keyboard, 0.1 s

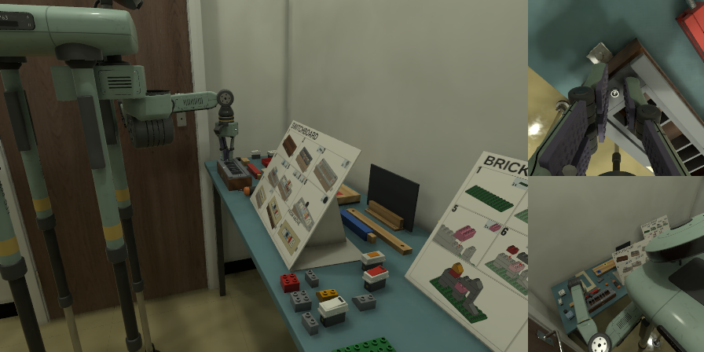R -157 357 1328, 0 100 0, 91 0 -40, 14. Base. Camera 1184, 0 32 95, 100 1 0

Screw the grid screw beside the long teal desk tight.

> a2 q11
